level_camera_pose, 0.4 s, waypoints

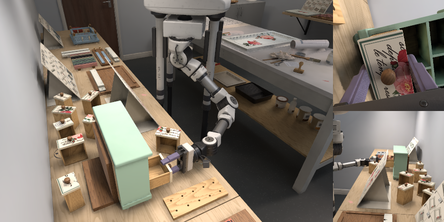R -8 647 591, -84 0 -54, 0 -100 0, 57. Base. Camera 718, 0 55 83, 100 0 0
R498662398416500446500400500057 B500500500

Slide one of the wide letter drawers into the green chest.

R496662397416500446500400500047
